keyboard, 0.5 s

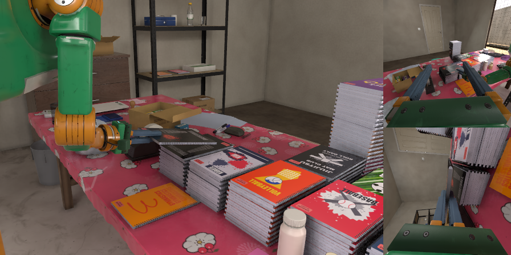R -101 316 874, 75 20 64, -18 98 -10, 6. L -447 78 889, 98 7 20, 20 -4 -98, 80. Camera 1070, 0 31 95, 100 0 0

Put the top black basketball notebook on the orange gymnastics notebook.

R> a45 r2 s99 k2 q2 j2 x6
